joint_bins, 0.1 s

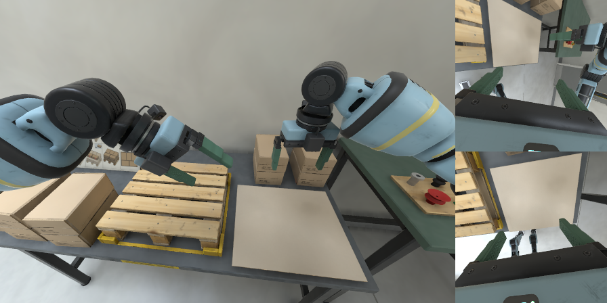R joints 117 32 -70 91 89 -109 57, 539 -169 321, 0 -1 -100, 4 -100 1, 110. L joints 107 44 -58 121 99 -69 67, 443 57 379, 12 -71 -69, -21 -70 68, 110. Torso joints 394. Base. Camera 205 4 612, 80 3 -60, 4 -100 0

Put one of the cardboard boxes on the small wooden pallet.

127 128 128 128 128 129 128 255 134 124 119 127 130 117 135 255 129 128 128 128
